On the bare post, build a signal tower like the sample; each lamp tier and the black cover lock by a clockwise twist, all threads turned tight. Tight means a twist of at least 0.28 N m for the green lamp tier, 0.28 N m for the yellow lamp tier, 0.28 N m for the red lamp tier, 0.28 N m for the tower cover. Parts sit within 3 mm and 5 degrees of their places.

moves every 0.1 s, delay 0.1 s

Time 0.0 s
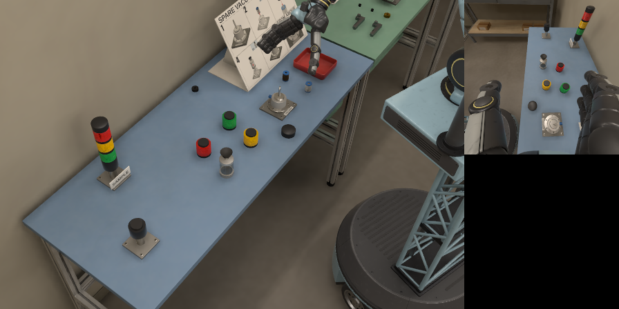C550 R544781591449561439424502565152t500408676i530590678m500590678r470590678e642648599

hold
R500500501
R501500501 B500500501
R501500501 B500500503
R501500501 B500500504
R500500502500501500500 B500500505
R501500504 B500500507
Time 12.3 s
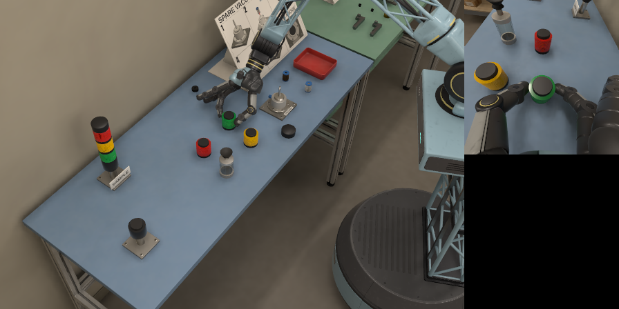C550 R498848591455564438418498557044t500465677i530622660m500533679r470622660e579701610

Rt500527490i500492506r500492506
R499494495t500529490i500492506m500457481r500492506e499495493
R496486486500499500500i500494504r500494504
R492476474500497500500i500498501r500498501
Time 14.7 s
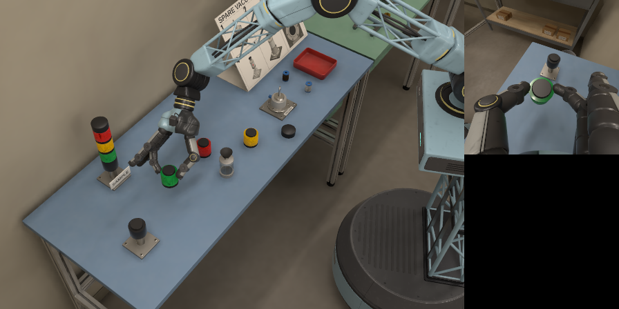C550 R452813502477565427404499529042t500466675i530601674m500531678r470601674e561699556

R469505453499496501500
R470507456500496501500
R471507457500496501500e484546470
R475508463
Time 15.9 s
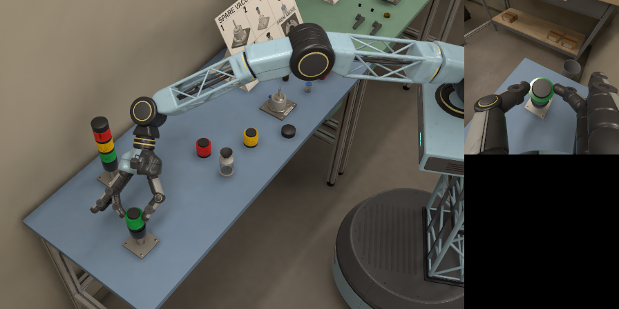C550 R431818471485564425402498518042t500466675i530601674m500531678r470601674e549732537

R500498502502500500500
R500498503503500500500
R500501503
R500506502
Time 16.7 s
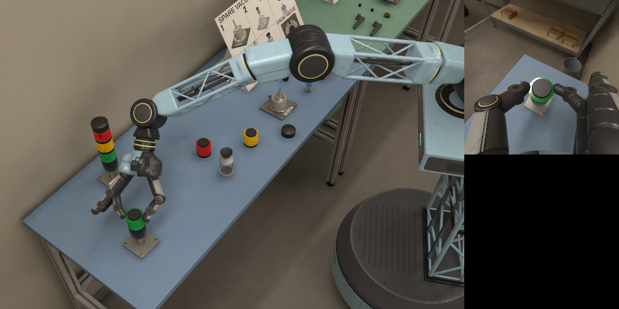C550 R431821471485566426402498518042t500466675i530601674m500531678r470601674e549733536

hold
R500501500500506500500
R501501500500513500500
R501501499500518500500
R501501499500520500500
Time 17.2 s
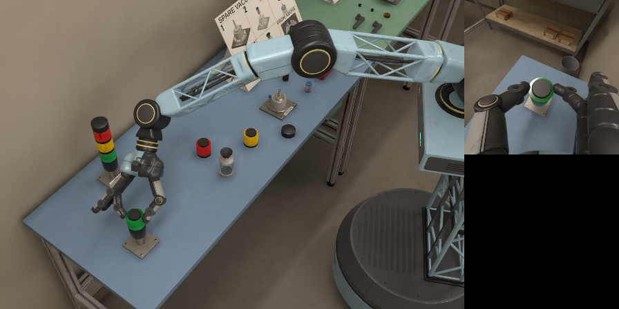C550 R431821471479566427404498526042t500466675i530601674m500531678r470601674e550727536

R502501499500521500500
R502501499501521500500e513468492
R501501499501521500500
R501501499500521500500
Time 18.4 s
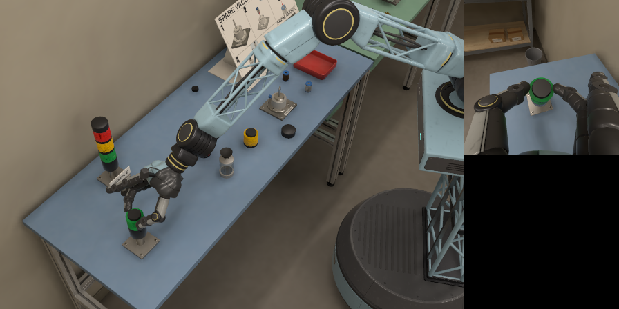C550 R432821471437566459444498582042t500466675i530601674m500531678r470601674e559705539

R500502500500511500500e490518536
R500502500500516500500
R500502499499520500500
R500502499499521501500
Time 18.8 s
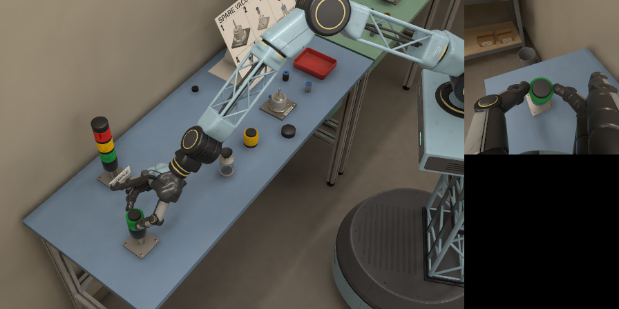C550 R432821471432566469457498590042t500466675i530601674m500531678r470601674e556710550

R500502499500521501500
R500501499500521500500
R500501498500521500500
R500501499500522500500
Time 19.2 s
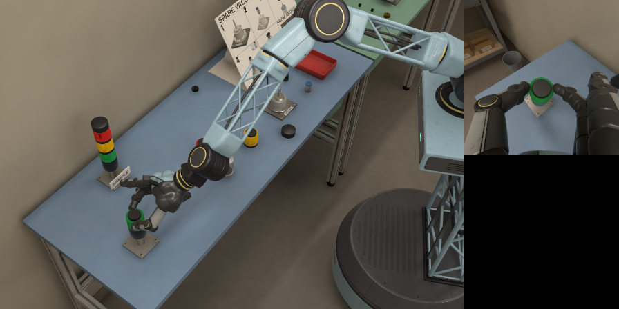C550 R433821470426566487481498598042t500466675i530601674m500531678r470601674e555712544

R500501499500522500500
R499501499500522500500
R499501499500517500500
R499501500500512500500
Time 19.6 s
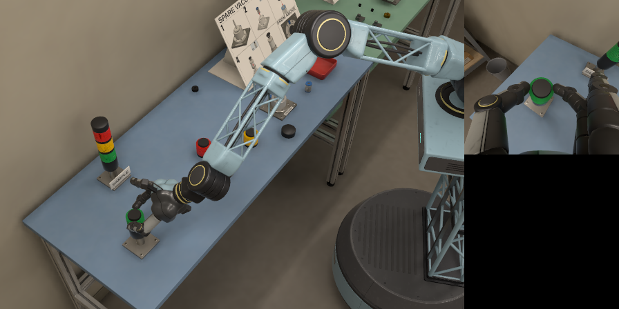C550 R433821470426566511513498599042t500466675i530601674m500531678r470601674e554716533

R499501501500507500500
hold
hold
R500501502499501501500t500524492i500506497m500462484r500506497
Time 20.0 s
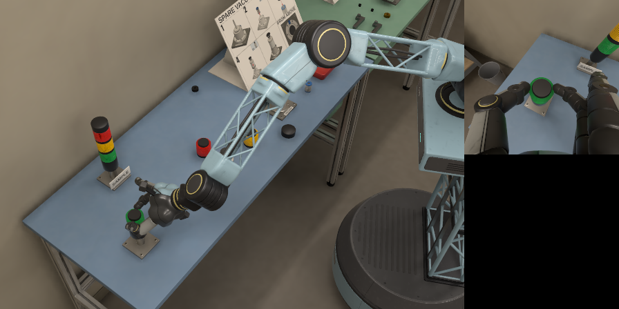C550 R433821470428566518523498597042t500466675i530601674m500532678r470601674e554718528

R500500502499500501500t500510497i500503499m500483495r500503499
Rt500499500i500499500m500500501r500499500
R499498501500500500500i500497502m500501500
R499495500500499500500r500498501
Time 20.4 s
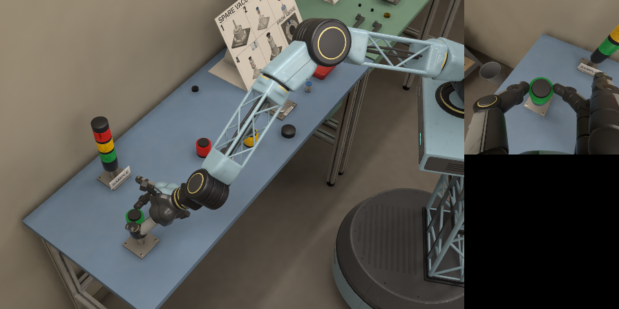C550 R433821470427566517521498598043t500464675i530605672m500531678r470605672e554718529

R499491501t500501500m500501500
R503490502499495500500t500499500i500506496m500503500r500509495
R507491503499491500500t500495500i500510494m500507500r500514492
R511492508499486501500t500491500i500512492m500509500r500518488
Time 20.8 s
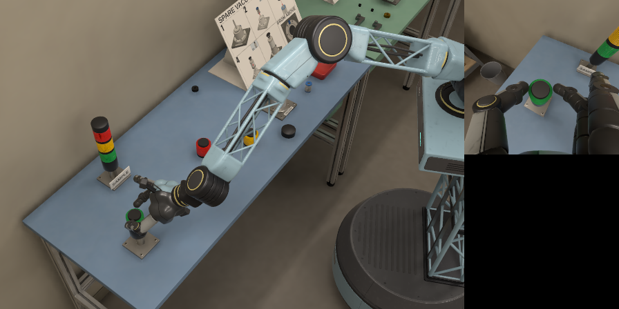C550 R433819470427566515518498598047t500463676i530601675m500534678r470598676e555715531

R514493511499483501500t500491500i500518487m500509500r500518487
R515494514500480501500i500512491r500513490
R515496516500480500500r500506495
R515498517499480500500i500505496r500506495
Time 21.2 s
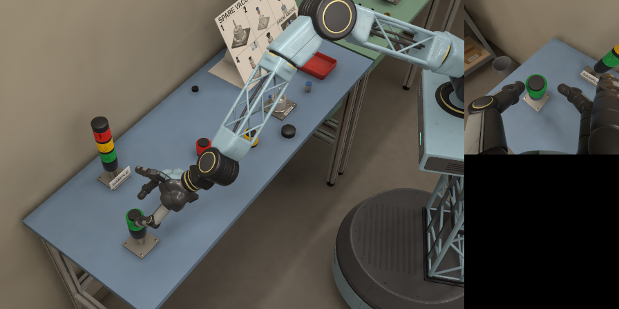C550 R438816474424565498496498600065t500454676i530614666m500543678r470617663e558705543

R515498517499480500500i500505496r500506495
R515499517499479500500i500505496
R514499517499479500500i500505496
R513500518499479500500i500505496
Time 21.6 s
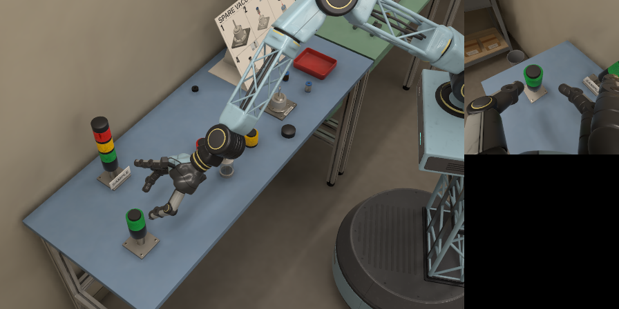C550 R444815479427564478469498595068t500453676i530617664m500544678r470624658e561700558

R513500518499479500500i500505496
R512500518499480500500i500505496
R512501517499480500500
R512501517499479500500
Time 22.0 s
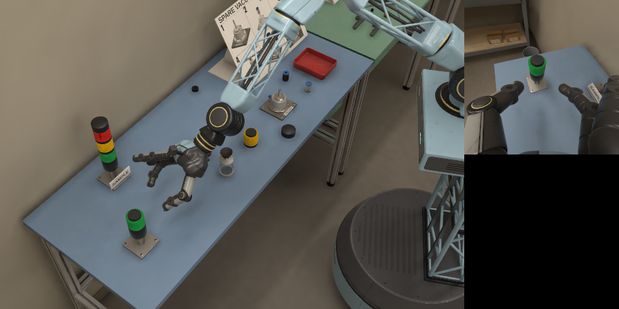C550 R450815486435564458445499583068t500453676i530623659m500545678r470624657e564700576

R512500517498479501500i500502498
R512501518498479501500
R512501519499480500500
R513501520499480500500
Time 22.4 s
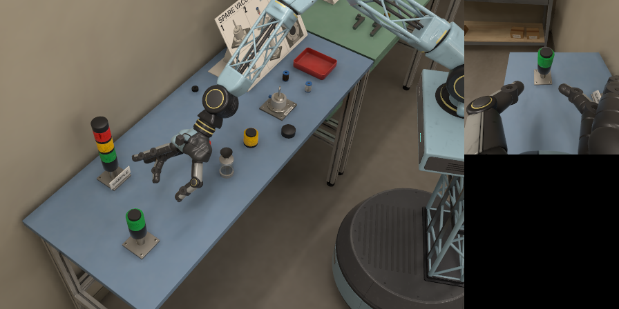C550 R455815492449563441424498565068t500453676i530623659m500545678r470624657e566705590

R515501522499479500500
R519504530499480500500
R524503535499482500500
R530504539499488500500
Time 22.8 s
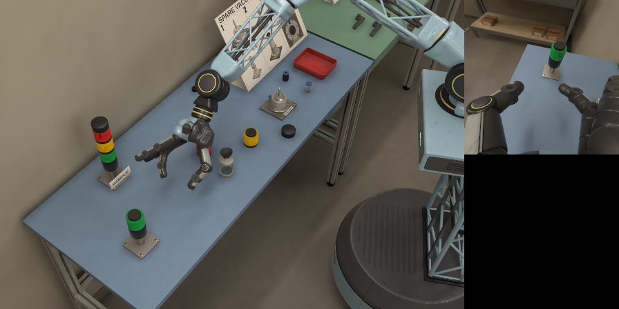C550 R462816501466562429409498542068t500453676i530623659m500545678r470624657e568708599

R533505543499493500500
R535507545
R534508545500499499500
R534509545
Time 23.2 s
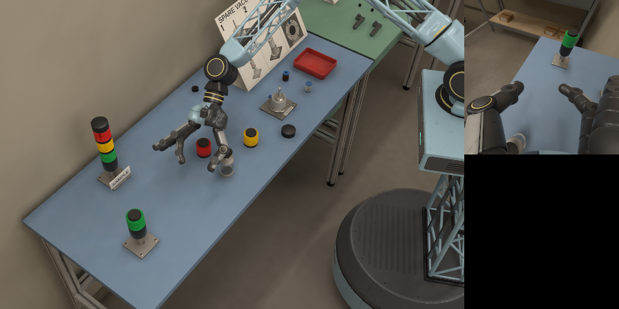C550 R473817515474561425405498531068t500453676i530623659m500545678r470624657e577708614

R534510545
R534511546
R533512545
R533513544e527500526
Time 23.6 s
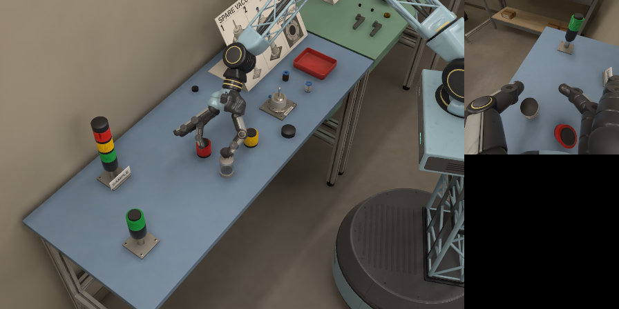C550 R489821535474561425405498531068t500453676i530623659m500545678r470624657e589707627

R533515544
R532516544
R531518543
R529519541
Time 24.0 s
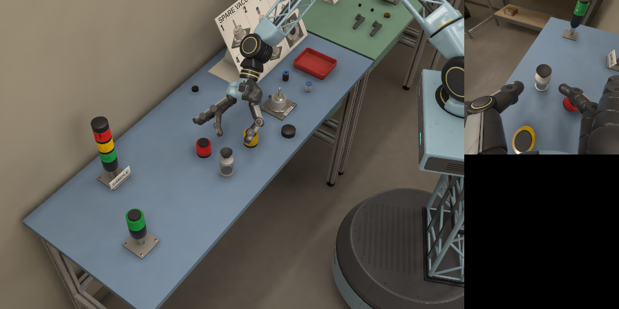C550 R502827553474561425405498531068t500453676i530623659m500545678r470624657e601708639

R528520538
R522517531
R516512522
R508506511
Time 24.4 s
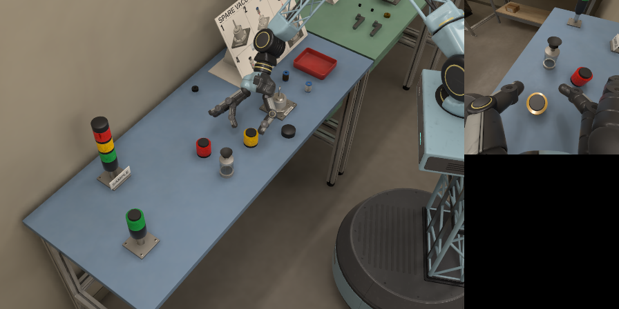C550 R513834567474561425405498531068t500453676i530623659m500545678r470624657e610712647

hold
hold
R500500499
hold
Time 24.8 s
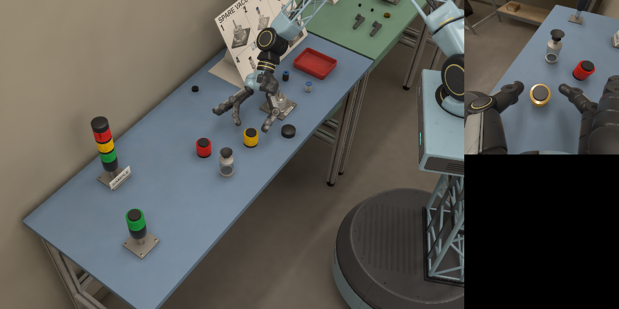C550 R516836571475561425405498531068t500453676i530623659m500545678r470624657e612713649

R500505500t500504500i500502498m500496500
R500514500m500494499
R500521500t500511499i500499501m500483497r500497502
R500522500t500502500i500503497m500499500r500500499
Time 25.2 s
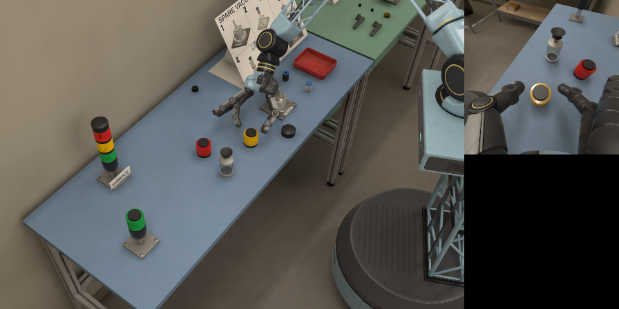C550 R516837571475561425405498531065t500454676i530622659m500543678r470624657e611714649

R500518500
R500513500r500503498
R500508500i500504496
hold
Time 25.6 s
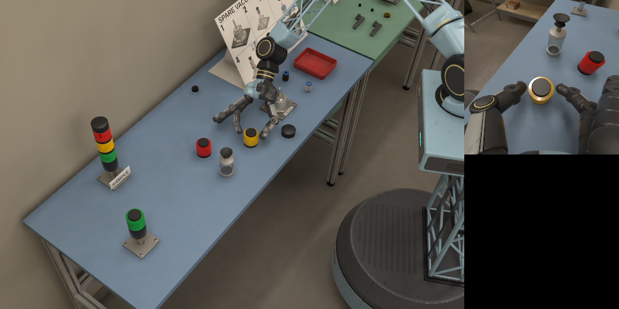C550 R516846571475561425405499531058t500458676i530622660m500539678r470624657e609721651

Rm500501500
Ri500503497
hold
Rt500501500m500498500
Rt500505500m500495500
Rt500508500m500491500
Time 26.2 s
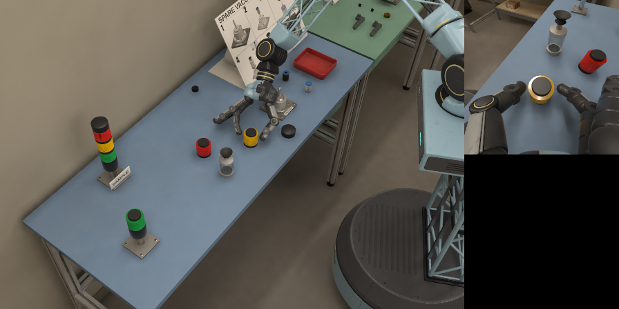C550 R516847571475561425405498531059t500458676i530621660m500541678r470625657e609721651

Rt500511500m500489500
Rt500512500m500489500
Rt500506498i500503498m500490497r500499501
Rt500515495i500499500m500473490r500495504
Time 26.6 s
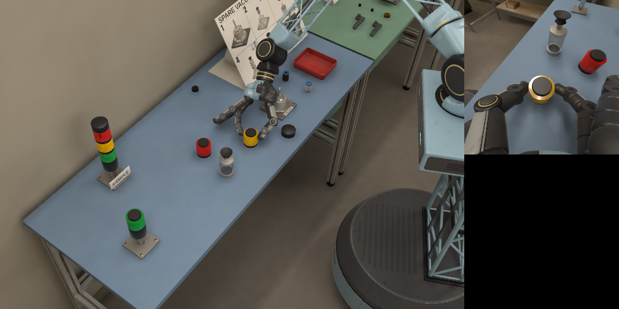C550 R516847571475561425405498531045t500464676i530621660m500533679r470625657e609721651

Rt500525490i500495504m500458481r500492507
R500498499t500527490i500492506m500459482r500493506
R497489495500501500500t500529490i500492506m500458482r500492506
R493477490500502500500i500492506r500491506
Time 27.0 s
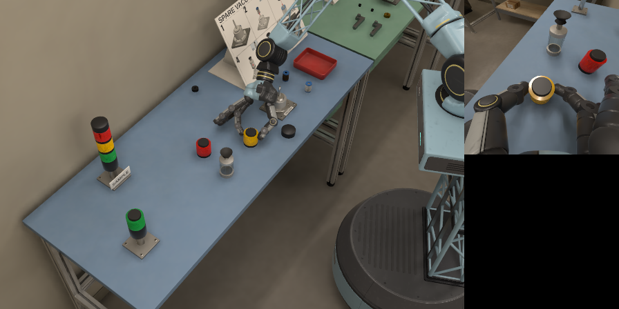C550 R516847571475561425405498531042t500466675i530617663m500531677r470619662e609721651

R488464483500503500500i500492505r500493505
R483456478500503500500i500492505r500492505
R480454473500504500500i500492505r500492505
R478455470500504500500i500492505
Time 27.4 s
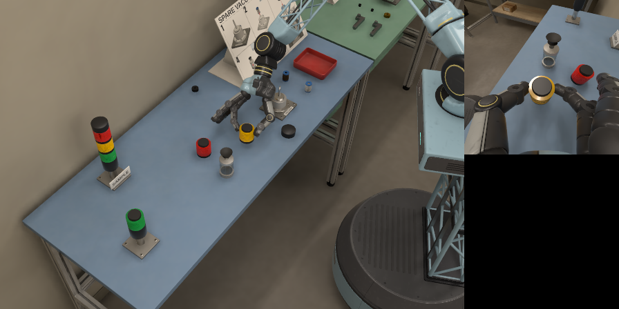C550 R511834565472562426406499534042t500466675i530607670m500532677r470609669e609712646

R476458469500504501500i500493504r500494503
R474460467500504501500
R472465465499504500500r500496502
R470467462499504500500i500498500r500496502
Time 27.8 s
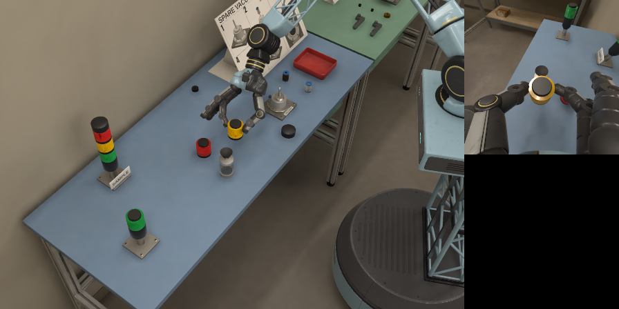C550 R501817553468562428408498540042t500466675i530599675m500532677r470601674e605700637

R469472461500504501500
R468475460500504501500i500498501r500497501
R467479458500504501500
R465482458500504500500i500498501r500498501
